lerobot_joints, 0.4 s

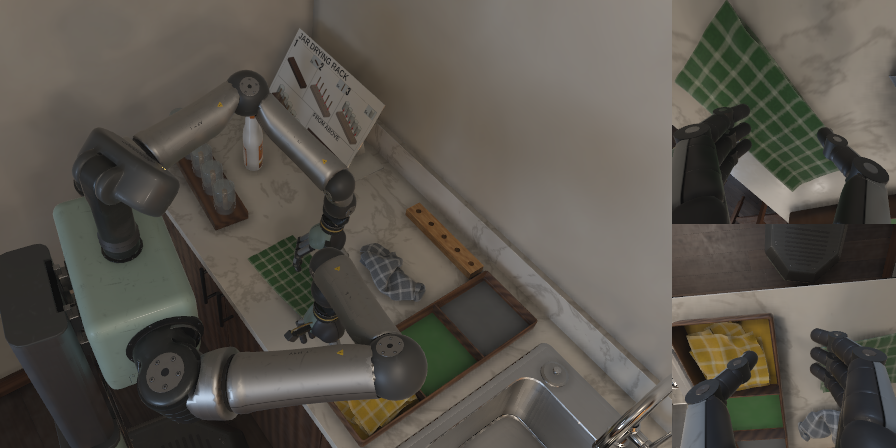R joints 111 31 -113 128 -69 7 85, 403 -120 1022, 0 2 -100, -17 99 2, 61, tips 0 -40 145, 23 38 147, 0 39 147, -23 38 147. L joints 106 19 -126 93 -64 23 -50, 511 130 962, -17 3 -98, 84 -52 -16, 77, tips 0 48 145, 23 -47 147, 0 -47 147, -23 -46 147. Torso joints 810. Base. Camera 22 -751 2320, 33 55 -76, 90 -44 8
{"right_j1.pos": 111.1, "right_j2.pos": 31.2, "right_j3.pos": -113.0, "right_j4.pos": 127.8, "right_j5.pos": -69.0, "right_j6.pos": 7.2, "right_j7.pos": 84.7, "right_grip.pos": 48, "right_thumb_x.pos": 0.0, "right_thumb_y.pos": -40.1, "right_thumb_z.pos": 145.1, "right_index_x.pos": 23.0, "right_index_y.pos": 38.5, "right_index_z.pos": 146.8, "right_middle_x.pos": 0.0, "right_middle_y.pos": 38.6, "right_middle_z.pos": 146.7, "right_ring_x.pos": -23.0, "right_ring_y.pos": 38.5, "right_ring_z.pos": 146.9, "left_j1.pos": 106.2, "left_j2.pos": 18.8, "left_j3.pos": -125.7, "left_j4.pos": 92.9, "left_j5.pos": -63.7, "left_j6.pos": 22.6, "left_j7.pos": -49.9, "left_grip.pos": 61, "left_thumb_x.pos": 0.0, "left_thumb_y.pos": 48.4, "left_thumb_z.pos": 144.9, "left_index_x.pos": 23.0, "left_index_y.pos": -46.6, "left_index_z.pos": 146.8, "left_middle_x.pos": 0.0, "left_middle_y.pos": -46.5, "left_middle_z.pos": 146.8, "left_ring_x.pos": -23.0, "left_ring_y.pos": -46.4, "left_ring_z.pos": 146.5, "t1.pos": 810.0, "forward.pos": 0.0, "left.pos": 0.0, "turn_left.pos": 0.0}

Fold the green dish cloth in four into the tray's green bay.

{"right_j1.pos": 110.5, "right_j2.pos": 26.5, "right_j3.pos": -112.8, "right_j4.pos": 124.9, "right_j5.pos": -67.9, "right_j6.pos": 7.6, "right_j7.pos": 85.1, "right_grip.pos": 49, "right_thumb_x.pos": 0.0, "right_thumb_y.pos": -40.2, "right_thumb_z.pos": 145.1, "right_index_x.pos": 23.0, "right_index_y.pos": 38.8, "right_index_z.pos": 146.9, "right_middle_x.pos": 0.0, "right_middle_y.pos": 38.9, "right_middle_z.pos": 146.8, "right_ring_x.pos": -23.0, "right_ring_y.pos": 38.8, "right_ring_z.pos": 146.9, "left_j1.pos": 106.8, "left_j2.pos": 19.7, "left_j3.pos": -126.4, "left_j4.pos": 96.5, "left_j5.pos": -62.1, "left_j6.pos": 17.9, "left_j7.pos": -63.9, "left_grip.pos": 62, "left_thumb_x.pos": 0.0, "left_thumb_y.pos": 48.9, "left_thumb_z.pos": 144.9, "left_index_x.pos": 23.0, "left_index_y.pos": -46.6, "left_index_z.pos": 146.8, "left_middle_x.pos": 0.0, "left_middle_y.pos": -46.9, "left_middle_z.pos": 146.8, "left_ring_x.pos": -23.0, "left_ring_y.pos": -46.8, "left_ring_z.pos": 146.5, "t1.pos": 809.2, "forward.pos": 0.0, "left.pos": -0.2, "turn_left.pos": 0.0}
